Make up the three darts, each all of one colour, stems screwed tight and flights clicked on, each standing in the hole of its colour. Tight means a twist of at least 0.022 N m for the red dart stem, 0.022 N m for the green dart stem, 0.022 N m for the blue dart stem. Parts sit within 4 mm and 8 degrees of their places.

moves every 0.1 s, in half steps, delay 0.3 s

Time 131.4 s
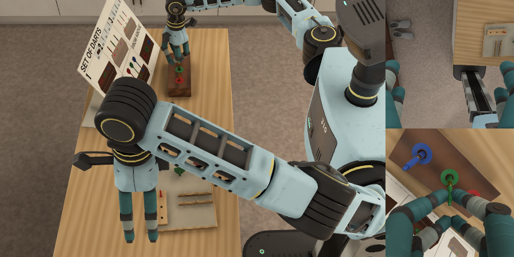C551 R480773550492600497559503419001t519491631i519509632m481508631r481495631e558704541 L475667344502600499496501600112t519566631i519434631m481434631r481566631e543651335

R508502519502644501500
R510502516502644501500
R514502514502644501500
R517502511499638502500
R513502506499598502500
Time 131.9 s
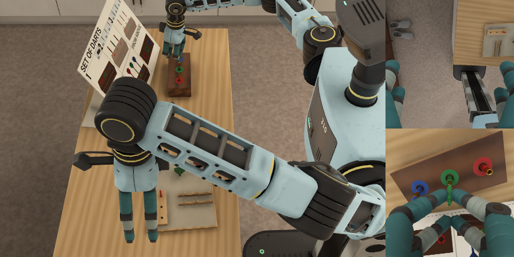C551 R483773552495600507447503415001t519491631i519509632m481508631r481495631e558704541 L475667344502600499496501600112t519566631i519434631m481434631r481566631e543651335

hold
hold
R503502500
hold
Rt500504499i500493497m500496498r500505498
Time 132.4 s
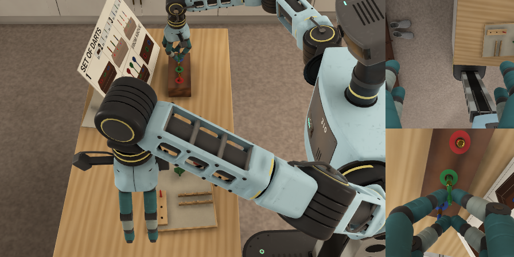C551 R485773551500600508404502473001t519491631i519509632m481508631r481495631e558704541 L475667344502600499496501600112t519566631i519434631m481434631r481566631e543651335

Rt500501499i500498499m500498499r500502499
Rt500499500i500501500m500501500r500499500
Rt500497500i500503500m500503500r500497500
Rt500495500i500505500m500505500r500495500
Rt500494500i500505499r500493500
Rt500497500i500503499r500494500
Rm500502500
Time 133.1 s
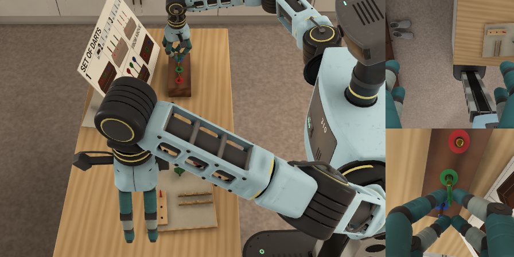C551 R485774551500600508404502474005t519490631i519510632m481509631r481494631e558704541 L475667344502600499496501600112t519566631i519434631m481434631r481566631e543651335

R500496497500494500500t500501500r500498500
R494492495500454500500e494492501
R488486490500408500500r500499500
R486484486502374501500
R488484483502362501500
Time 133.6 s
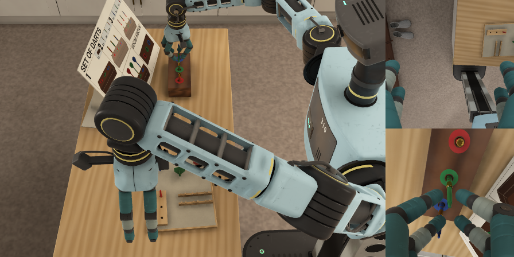C551 R485774551500600508404502473013t519485631i519514631m481514631r481487631e558704541 L475667344502600499496501600112t519566631i519434631m481434631r481566631e543651335

R491488480502360501500
R495492478500360500500
R498496478500360500500
R503498477500358500500
R508498478500358500500
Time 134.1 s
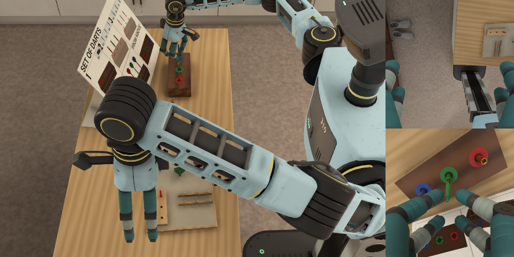C551 R482771552493600505466503406013t519486631i519515631m481514631r481486631e558703541 L475667344502600499496501600112t519566631i519434631m481434631r481566631e543651335

R513498480500358500500
R517498483500360500500
R518498487500360500500
R522498489500360500500e494496501
R522498495500358500500e496494499
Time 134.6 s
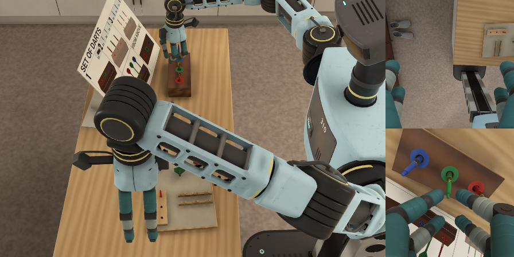C551 R479771550492600496566502425013t519486631i519515631m481514631r481486631e558704541 L475667344502600499496501600112t519566631i519434631m481434631r481566631e543651335

R524498499500358500500
R523498503500358500500
R521498506500360500500
R518498509500360500500
R514498514500360500500
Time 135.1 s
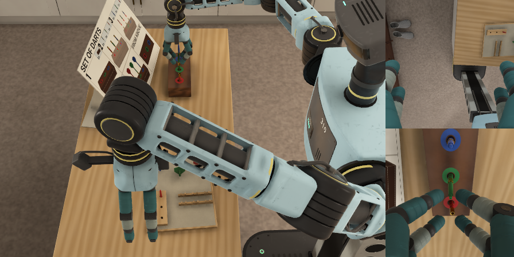C551 R479771546500600491598502520013t519486631i519515631m481514631r481486631e558703541 L475667344502600499496501600112t519566631i519434631m481434631r481566631e543651335

R512498517500358500500
R508498519500358500500
R506500518500358500500
R501500518500360500500
R496500517500360500500
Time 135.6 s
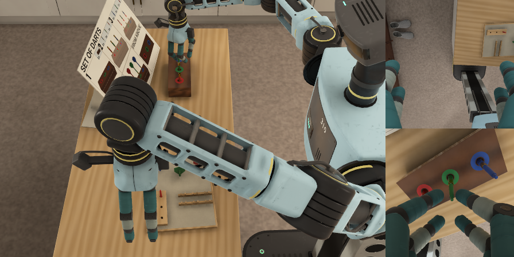C551 R482771545507600495530502595013t519486631i519515631m481514631r481486631e558704541 L475667344502600499496501600112t519566631i519434631m481434631r481566631e543651335

R490500515500360500500e494494501
R487502513500364500500
R488502508500384500500
R491502505500412500500
R496500502500448500500
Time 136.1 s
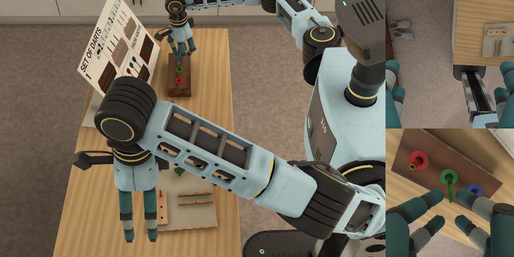C551 R485772547508600503440503580013t519486631i519515631m481514631r481486631e558704541 L475667344502600499496501600112t519566631i519434631m481434631r481566631e543651335

hold
hold
hold
hold
R503498500
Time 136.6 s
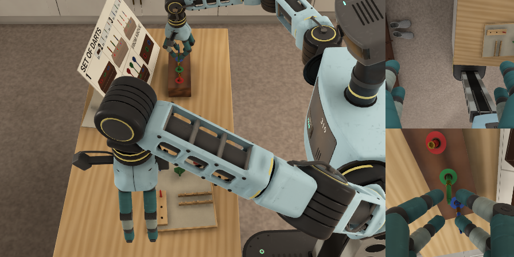C551 R486772549505600507405503531013t519486631i519515631m481514631r481486631e558703541 L475667344502600499496501600112t519566631i519434631m481434631r481566631e543651335

R504500501t500505500i500496500m500495500r500505500
hold
Rt500505500i500496500m500495500r500505500
Rt500505500i500496500m500495500r500505500
Rt500505500i500496500m500495500r500505500
Rt500501500i500499500m500499500r500501500
Rt500504497i500494497m500496497r500505497
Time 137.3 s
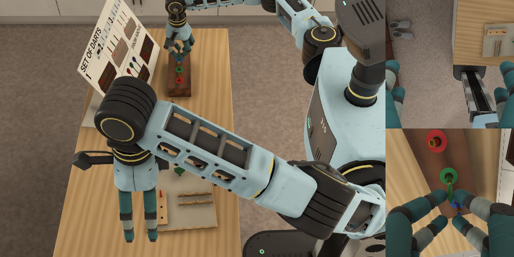C551 R486772549505600507405503531005t519490631i519511631m481510631r481490631e558703541 L475667344502600499496501600112t519566631i519434631m481434631r481566631e543651335

Ri500492496m500495497
Rt500506497i500491496m500493497r500507497
R504498495t500505498i500492497m500494498r500506498
hold
R504500495
